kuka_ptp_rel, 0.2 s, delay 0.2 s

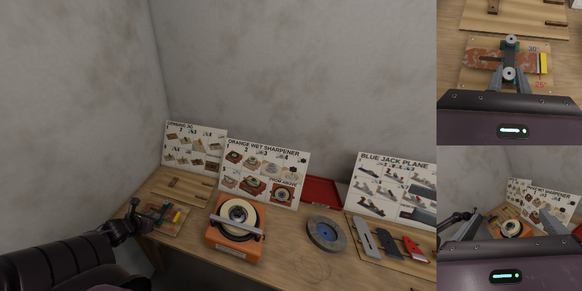R joints 20 60 10 113 -65 36 -102, 473 -191 468, 28 94 -19, 92 -32 -24, 110. L joints -46 10 44 116 -38 -21 -146, 314 486 62, 70 16 -69, 22 -98 0, 23. Torso joints 854. Base. Camera 128 44 724, 70 42 -58, 51 -86 0

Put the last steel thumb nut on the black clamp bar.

L: PTP_REL {A1 0.14, A2 -0.11, A3 -0.47, A4 -0.75, A5 0.60, A6 0.37, A7 -0.76}
L: GRIP(0.4)
